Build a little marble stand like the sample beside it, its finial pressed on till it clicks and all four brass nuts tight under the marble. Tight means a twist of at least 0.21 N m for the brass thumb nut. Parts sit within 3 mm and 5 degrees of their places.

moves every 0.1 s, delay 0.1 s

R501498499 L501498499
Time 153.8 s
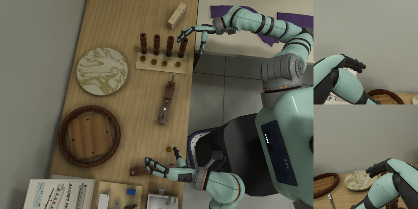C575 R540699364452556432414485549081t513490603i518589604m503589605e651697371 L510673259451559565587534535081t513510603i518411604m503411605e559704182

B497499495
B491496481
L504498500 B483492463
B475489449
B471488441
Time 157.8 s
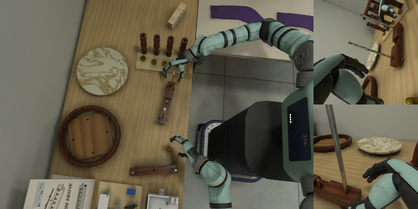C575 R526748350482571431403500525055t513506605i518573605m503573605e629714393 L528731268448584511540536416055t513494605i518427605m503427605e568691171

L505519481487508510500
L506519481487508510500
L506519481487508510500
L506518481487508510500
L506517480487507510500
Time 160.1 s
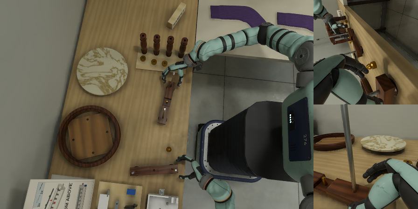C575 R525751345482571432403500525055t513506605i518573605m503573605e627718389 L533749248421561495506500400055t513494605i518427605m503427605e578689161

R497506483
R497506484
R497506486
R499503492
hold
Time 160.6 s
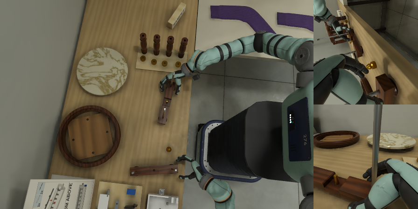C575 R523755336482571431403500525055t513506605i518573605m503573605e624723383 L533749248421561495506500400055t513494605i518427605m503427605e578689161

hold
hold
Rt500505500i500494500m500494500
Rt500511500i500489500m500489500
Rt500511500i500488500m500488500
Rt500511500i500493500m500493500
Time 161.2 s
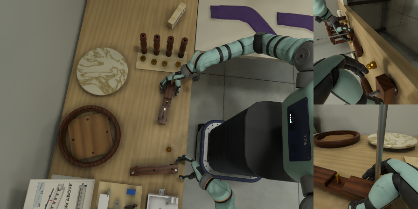C575 R523756335482571432403500525046t513510605i518568605m503568605e624723382 L533749248421561495506500400055t513494605i518427605m503427605e578689161

Rt500503500i500495500m500495500
Rt500506499i500495499m500498499
Rt502523493i499484496m500492497
Rt504538484i499475491m500487495
R498498495500499500500t505541480i499472489m500485495
R494498486500497500500t505542479i499470488m501483494
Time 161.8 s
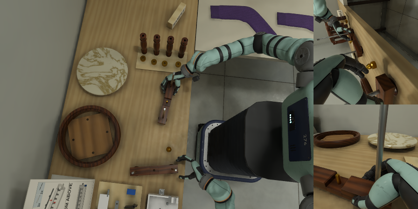C575 R523756335483571432403500525030t513518604i517560605m503561605e624723382 L533749248421561495506500400055t513494605i518427605m503427605e578689161

R490498479500496500500t505540480i499471488
R489498477500495500500t504536484i497474490m500484495
R489498476500495500500t504530489i497479493m499487497
R489498477500495501500t503523493i498483495m500490497
R490498478500495501500t502515496i497489497m500493498
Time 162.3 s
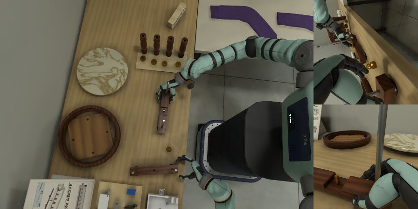C575 R517756323489571430401500516030t512518604i519560605m503561606e615724378 L533749248421561495506500400055t513494605i518427605m503427605e578689161

R490498479500496500500t502511497i499491498m500495498
R493499484500497500500t501509499i500493499m500496499
R497499493t502512498i500492499
Rt502523494i500487496m501493498
R502498500t504535487i500479493m501489496
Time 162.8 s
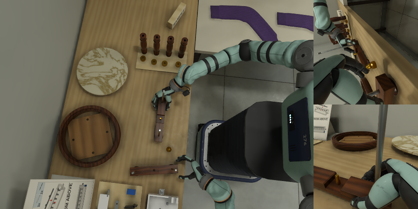C575 R513756316492571430401500511032t513516605i517559605m503560605e608724374 L533749248421561495506500400055t513494605i518427605m503427605e578689161

Rt504538484i499476491m500487495
Rt504539484i499475491
Rt502521495i499487497m500493498
Rt500499500i501500500m501500500
Rt500499500i500501500m501501500
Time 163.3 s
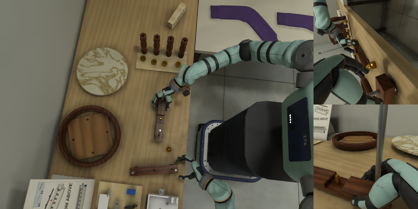C575 R513756315492571430401500511031t513517605i518560605m503560605e608724374 L533749248421561495506500400055t513494605i518427605m503427605e578689161

Rt500498500i500502500m500502500
Rt500498500i500502500m500502500
Rt500498500i500502500m500503500
Rt500493500i500508500m500508500
Rt500492500i500510500m500510500
hold
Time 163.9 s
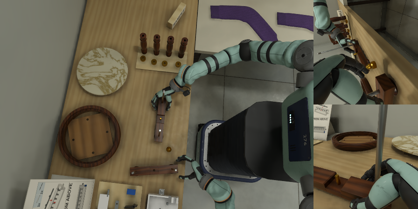C575 R513756315492571430401500511043t513511605i518566606m504567605e608724374 L533749248421561495506500400055t513494605i518427605m503427605e578689161

hold
hold
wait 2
R501498500
R501494507
R502489520
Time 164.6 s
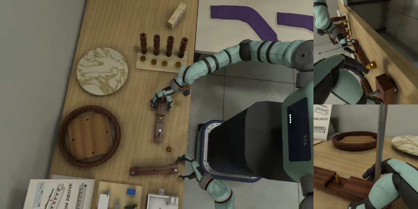C575 R513755316492571430401500511054t513506605i518572605m504573605e608724374 L533749248421561495506500400055t513494605i518427605m503427605e578689161

R504484531
R505480537
R504474532e506484521
R502463521
R500455508
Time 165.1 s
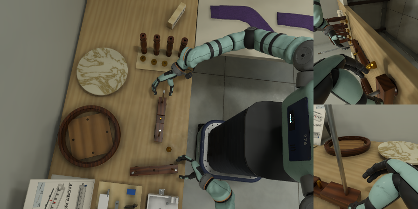C575 R515744332492571430401500511054t513506605i518572605m504573605e611717384 L533749248421561495506500400055t513494605i518427605m503427605e578689161

R498450496
R497448490
R497446488
R496447485
R494450481
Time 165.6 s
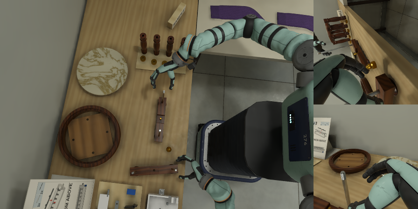C575 R513717329492571430401500511054t513506605i518572605m504573605e605705391 L533749248421561495506500400055t513494605i518427605m503427605e578689161

R491458472e469486489
R488468462
R486479455
R484490451
R484496450
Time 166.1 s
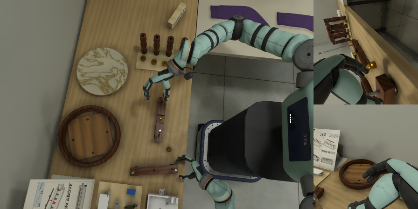C575 R506700310493571430401500511054t513506605i518572605m504573605e587698384 L533749248421561495507500400055t513494605i518427605m503427605e578689161

R484498450
R484499450
R484499450
R484499450
R484500450
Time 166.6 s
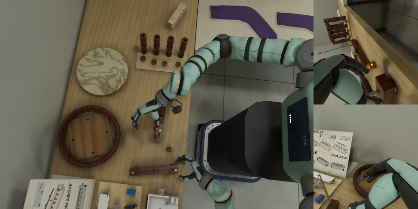C575 R496699281493571430401501510054t513506605i518572605m504573605e572696363 L533749248421561495507500400055t513494605i518427605m503427605e578689161

R485503450
R485508451
R486512458
R490516467500501501500
R494513480
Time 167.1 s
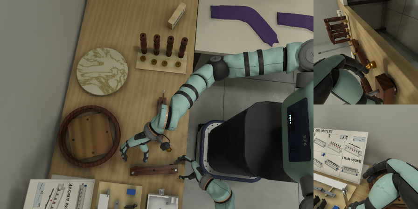C575 R487703255493571430401501510054t513506605i518572605m504573605e564692338 L533749247421562495507500400055t513494605i518427605m503427605e578689161

R498506493
R501501500
hold
hold
hold
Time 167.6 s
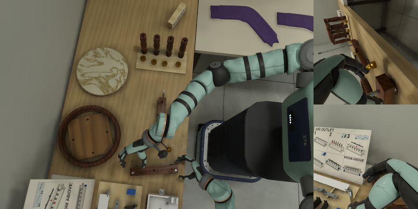C575 R486706252492571430401500511054t513506605i518572605m504573605e564692332 L533749247421561495506500400055t513494605i518427605m503427605e578689161

hold
R501499502
hold
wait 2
R501503496t500506500i500495500m500494500 L494502500
R501507491t500511500i500489500m500489500 L486506499499500500500e492498505
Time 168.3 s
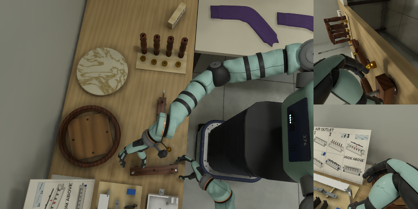C575 R486707252492571430401500511054t513506605i518572605m504573605e564692332 L533749247421561495506500400055t513494605i518427605m503427605e578689161

R501508490t500512500i500489500m500488500 L484507499
R501508491t500501500i500499500m500499500 L484507500
R501507492t500505499i500497499m500499499 L484507500
R501507493t500501500i500497500m500498500 L485506499
R501503496t500504500i500495500m500495500 L486506499
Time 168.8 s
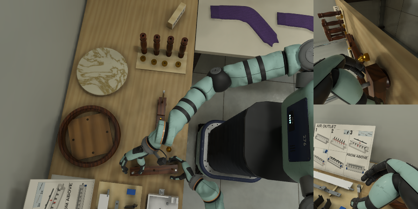C575 R485712246492571430401500511035t513516604i518563605m504564605e564693327 L523754247421562495506500400055t513494605i518427605m503427605e575690164

Rt500503500 L487505500
Rt500504500i500498500m500499500 L492502501
Rt500502500m500499500
Rt500502500i500498500m500499500
Rt500501500i499500500
Rt500500499
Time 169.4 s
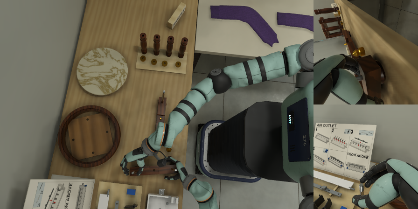C575 R485713245492571430401500511026t513520605i518558605m504559605e565693326 L518756246421561495506500400055t513494605i518427605m503427605e573691166

Rt500499500i500501500
Rt500499500
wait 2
Rt500505500i500495500m500495500 Lt500495500i500506500m500506500
Lt500489500i500511500m500511500
Ri500494500m500495500 Lt500489500i500512500m500512500
Rt500504500i500494500m500495500 Lt500489500i500507500m500507500
Rt500504500i500494500m500495500 Lt500497500i500505500m500505500
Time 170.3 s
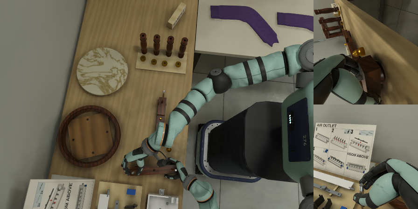C575 R485713245492571430401500511017t513524604i518553606m504554605e565693326 L518757246421562495506500400035t513485605i518437605m503437605e573691165

Rt500504500i500494500m500495500 Lt500494499i500505499m500502499
Rt500504500i500494500m500495500 Lt502477493i499516496m500508497
Rt500504500i500494500m500495500 Lt504462484i499525491m500513495
Rt500504500i500494499m500495500 Lt505459480i499528489m500515495
Rt500504500i500497499m500499500 L501498502t505458479i499530488m501517494
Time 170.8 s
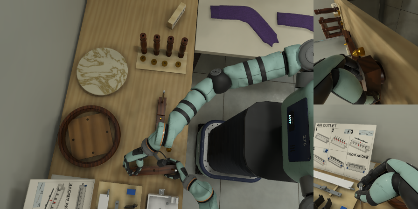C575 R485713245492571430401500511004t513529605i518546606m504547606e565693326 L518757246421562495506500400030t513482604i517440605m503439605e573691166

R502493501t500503499i500496499m500499499 L501492502t505460480i499529488
R502482501t500507497i499494498m500498498 L502482501t503463484i497526490m501515495
R502469503t500506498i499494498 L502469503t502469489i498522493m500512497
R503458507t500504498i499495498 L501458506t501477493i500517496m499510498e490470498
R503452510m500499500 L502451509t501484496i501512497m500507498e489465498
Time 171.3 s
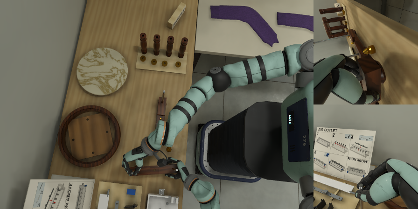C575 R485704246492571430401500511002t513530604i518544606m504546605e563690327 L519747247421562495506500400030t513482605i518440605m504439605e572686164

R503449510i500497499 L502448510t500488497i499509498m500506498e490465500
R503449510 L502448510t500491498i499507498m500505498e491466501
R503448510e492471505 L502448510t499492499i500506499m500504499e493465502
R503448511e492464509 L502448511t500485497i500509498m500505499
R503448511e494463508 L502447511t501474493i499516496m500509498
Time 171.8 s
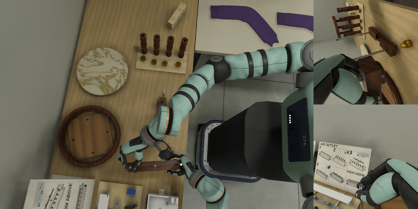C575 R486676251492571430401500511003t513530604i518544606m504546605e559677330 L519720252421562495506500400032t513484605i518440605m504440605e567667164

R504452517499501500500e497475506 L503451516500501500500t503463485i499523492m500513496
R505457527499502500500e498483511 L504456524500502500500m500513495
R506468537500503500500e500491521 L505467534500503500500t503465486
R507481545500504500500 L506481541500504500500t503468489i498521493m500512496
R508491550500504500500 L507490545500505500500t502472491i498519495m500511497
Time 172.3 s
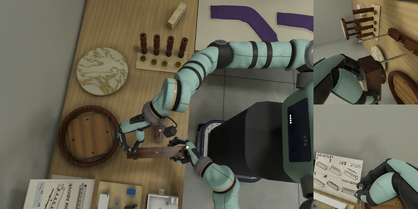C575 R488654265489570430401500515002t513530604i518544606m504546605e557665338 L521698265421562497503500400030t513483605i519441605m504440605e561651171

R508497551500504500500t501505499i499495498 L508495545500505500500t501479494i499514496m500508497
R508499551500505500500t501506499m500498499 L508497545501505501500t501484496i500511497m500507498
R509499550500505500500 L508498545501505501500t500488497i500509498m500505498
R509503548500504499500 L508502543500505500500t500490499i500506499m500504499e484505539
R508511546500504499500 L508509540500504500500t500487497i499508498m500505498e487510537
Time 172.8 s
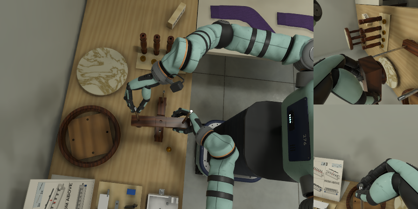C575 R492653293482570431403499524002t513530604i518544606m503546605e562669359 L524697291421562505494499400031t513484605i518440605m503440605e549654192

R506524535 L506522530501503500500t501479495i499512497m500507498e492522528
R504538516501501500500 L503537514t502471491i499518495m501510497e497533514
R502547503 L502546502t502468489i499520493m501512496e501541505
R501550498 L501549497t502468488i499521493e503541501
R501549497t500503499i500496499 L501548497500501501500t502469489i499520493
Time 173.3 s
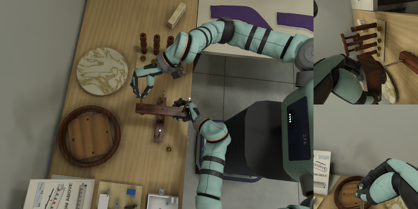C575 R493673306480571432404500528002t513531604i518544606m503546605e570682371 L526716302422562508490500400030t513483605i518441605m504440605e546667205

R502549499t500504499 L501548499t502471490i500519494m500511496
R502544500i499495498 L501544500t501473492i500518495m500510497
R502539499t500505498 L502538500t501476493i499515495m500509497
R502532499t500506498i499495498 L502531499t500480495i499513497m500508498e507521503
R502527499t500505498 L502526498t499484496i499510497m500506498e506516503
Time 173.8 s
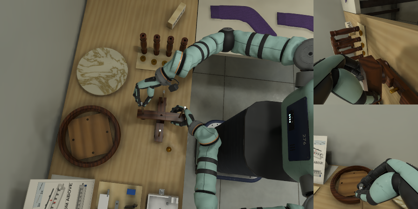C575 R493698306480571432404500528002t513530604i517544606m503546605e577698371 L526742302422561508490499401030t514483605i518441605m504440605e550687206

R501519499t500506498 L502517499t499486497i500509498e505512502
Rt500503499i500496498 L501507499e502505501
Lt500481496i499512497m500507498
Ri500496499 Lt501473492i499517495m500510497
Rt500504499i500497499 Lt501470490i499519494m500511496
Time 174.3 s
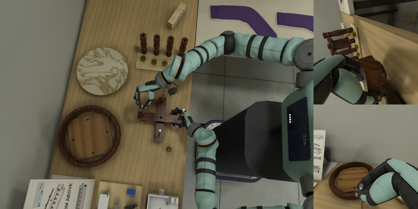C575 R493705305480571432404500528002t513530604i518543605m503546605e580703370 L526748301421561508489499401031t514484605i518440605m504440605e552692207

hold
Lt501472491
R502498498 L501498499t501473492i499518495m500510497
Lt501474492i499517495
Lt500477494i499515496m500509498
L501497499t500479495i499513497m500508498
Lt500481496i499512497m500507498
L501498499t500484497i499510498m499506498
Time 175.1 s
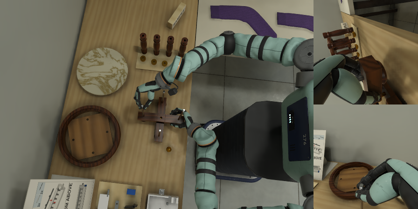C575 R493705305480571432404500528002t513530604i518544605m503546605e580703370 L526748301422562508489499401031t514484605i518441606m504440606e552692207

R500501499 L500501499501500500500t500486497i499509498
R499504498500500499500 L499503499501500499500t499487497i499508498m500505498
R500506498 L500504500
R501506498 L501506500t500483496i499510497m500506498
R501507499 L501507500t501476493i499514496m500508497
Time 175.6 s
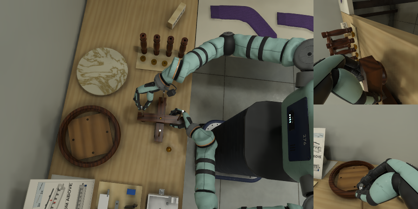C575 R493707305481571432404501528002t513530604i518544605m503546605e580703370 L525751301422562508489500401031t513484605i518441606m504440605e552694206

R502509500 L501508499t502469490i499519494m500511496
R502509500 L501509499t502467488i499521493m500512496
R501508499 L501508499
R501505499 Lt502469489i500520493
L501500499t502471490i500519494m501511496
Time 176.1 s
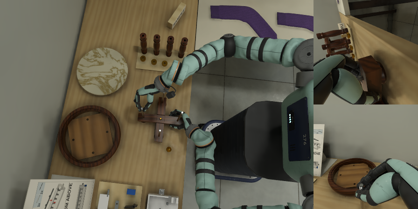C575 R493713305481571432404501528002t513530604i518544605m503546605e581706369 L526756301422562509489500401030t513483605i517441605m503440605e554697207

Lt501474492i500517495m501510497
Rt500505499i499496499 Lt501478494i500515496m500509497
Rt500504499i499497499m500499500 Lt500484496i500511497m500506498
Rt500501500i500499500 Lt500494499i500504499m500502499
Rt500499500i501500500m500501500 Lt500501500i499500500m500499500
R501498499t500498500i500501500m500501500 Li499499500m500499500
Rt500498500i500502500m500502500 L500498500t500501500i500498500m500498500
Rt500497500i500503500m500503500 Lt500502500i500498500m500498500
Rt500494500i500507500m500507500 Lt500505500i500495500m500495500
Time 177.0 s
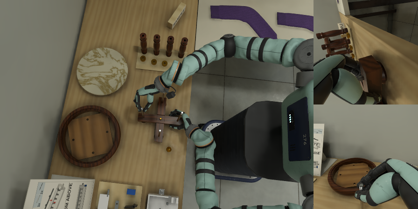C575 R493713305481571432404501528005t513529604i518545606m503547605e581706369 L525756301422562509489500401035t513485605i517438605m504438605e554698207

Rt500489500i500514499m500512500 Lt499510500i500490500m500490500
R501498500t500485500i500518499m500516500 Li500490500m500491500
Rt500486500i499516500m500514500 Lt500505500
Rt500492500
hold
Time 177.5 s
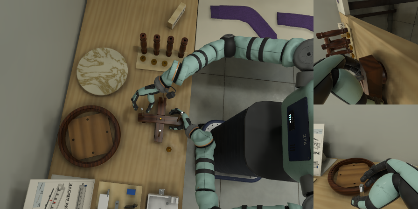C575 R493713305481571432404501528040t513513604i518565605m503565605e581706369 L525756301422562509489500401055t513495605i518427606m504428605e554698207

hold
hold
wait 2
R502496500 L503497499
R502487503 L515492498
R503478506 L527487497e502501495
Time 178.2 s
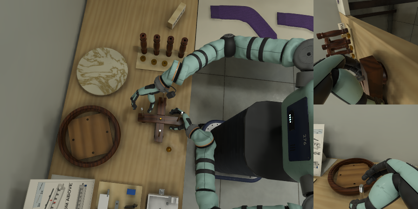C575 R493712305481571432404501528044t513511604i518567606m503568605e581706369 L527755301422562509489500401055t513495605i518427606m504427605e554698207

R506473509 L534484496e502502494
R508472514 L538481496e503504495
R515482524498501501500 L534473495501499500500e502503495
R523492534496501502500 L526465495501497499500e500498496
R527497538495501502500 L513457495501496498500e495490497
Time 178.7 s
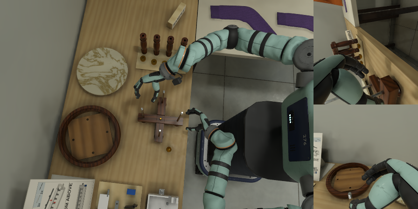C575 R498701314479569431404500529044t513511604i518567606m503568605e583701376 L545744298423563508490502400055t513495605i518427606m504427605e555699204

R527499539495501501500 L501449495502495498500e491481498
R527500538495501501500 L496447495502494498500e490477499
R527500538495501501500 L495446494503494497500e490475500
R527500538495501501500 L494447492504492496500e490475500
R526499537495501502500 L491452490504489495500e492477500
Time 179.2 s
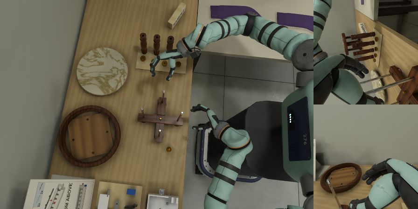C575 R513700336476562425405500531044t513511604i518567606m503568605e604703392 L545717295426567504501506400055t513495605i518427606m504427605e551689202

R522499531 L489461489505487493500
R517499523498500501500 L488472487506485493500
R510499511498500500500 L487481485507484493500
R503499502 L487486485507485492500
L487490485506485492500
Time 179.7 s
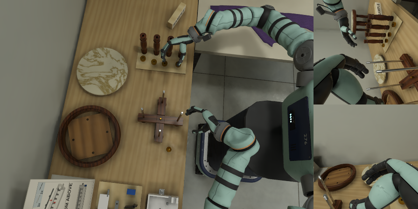C575 R521700349474557423405500532044t513511604i518567606m503568605e620702400 L539701288436577493528515405055t513495605i518427605m504427605e549681200

L487493485506485492500
L488495485507485493500
L489496485507485493500
R502498499 L488497485506485492500
L488498485506485492500
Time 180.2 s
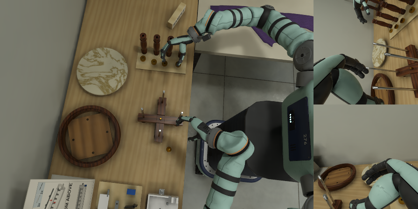C575 R521700349474558423405500532044t513511604i518567606m503568605e620702400 L532699280452587487556519420055t513495605i518427606m504427605e550680196

L488498485506485493500
L487499485506485493500
L487500484506485492500
L488502484506485492500
L488504484506485492500
